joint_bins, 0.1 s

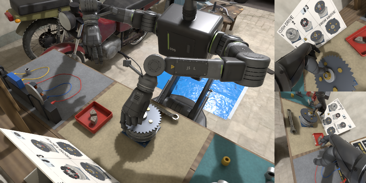R joints 120 65 -77 111 105 -77 5, 476 -232 192, 0 0 -100, 71 70 0, 59, tips 15 10 124, 24 83 125, 6 84 125, -10 40 66, -21 39 59. L joints 125 25 -100 87 77 -72 64, 632 74 128, 0 0 -100, -100 1 0, 41, tips 15 -11 125, 15 -89 126, 6 -44 74, -10 -40 66, -22 -39 59. Torso joints 145. Base. Camera 976 347 713, -57 -42 -70, -59 81 0

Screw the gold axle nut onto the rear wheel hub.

128 128 128 128 128 128 128 155 128 128 128 128 128 128 128 128 128 128 128 128 128 128 128 128 129 128 131 128 127 130 117 129 129 128 128 128 128 128 128 128 128 128 128 128 128 128 128 128 128 128
